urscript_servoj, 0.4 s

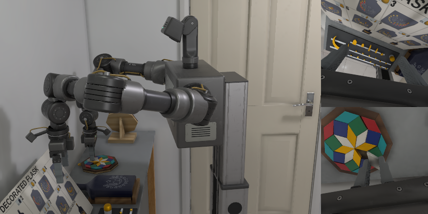R joints 98 31 -125 106 -58 -2 -15, 490 -249 70, 1 0 -100, 4 100 0, 20. L joints 114 37 -108 100 -83 18 151, 531 292 270, 0 0 -100, 0 -100 0, 110. Torso joints 816. Base. Camera 309 1408 814, -9 -95 -29, -99 10 -3
servoj([1.7060, 0.5342, -2.1823, 1.8551, -1.0174, -0.0377, -0.2563]) # right
rq_move(209) # right
servoj([1.9832, 0.6458, -1.8916, 1.7514, -1.4482, 0.3095, 2.6424]) # left
rq_move(0) # left
set_torso([0.816])
set_base([0.000, 0.000, 0.0000])

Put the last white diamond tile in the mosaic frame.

servoj([1.6909, 0.5835, -2.1604, 1.8667, -1.0401, -0.0540, -0.4631]) # right
rq_move(221) # right
servoj([1.9791, 0.6478, -1.8927, 1.7532, -1.4448, 0.3050, 2.6430]) # left
set_torso([0.818])
set_base([0.000, 0.000, -0.0004])
